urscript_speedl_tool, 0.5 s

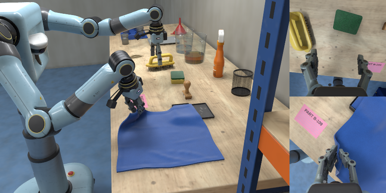R -49 491 839, 17 93 33, 77 8 -63, 4. L 40 433 1219, 1 100 7, 15 6 -99, 104. Camera 1441, -2 46 89, 100 5 0

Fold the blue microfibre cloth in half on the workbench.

speedl(in_tool([0.012, 0.168, -0.086, -0.10, 0.01, 0.63]), a=5) # right
rq_move(255) # right
speedl(in_tool([0.000, 0.000, 0.000, 0.00, 0.00, 0.00]), a=5) # left
rq_move(0) # left
